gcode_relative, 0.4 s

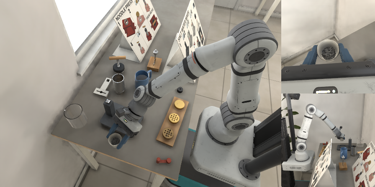R 500 297 84, 30 70 -65, 92 -39 0, 53. Base. Camera 312 505 794, 21 -54 -82, -93 -37 1

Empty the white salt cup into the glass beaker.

G91 G1 X28.0 Y-2.9 Z45.0 A-3.4 B1.3 C6.2 S47.4
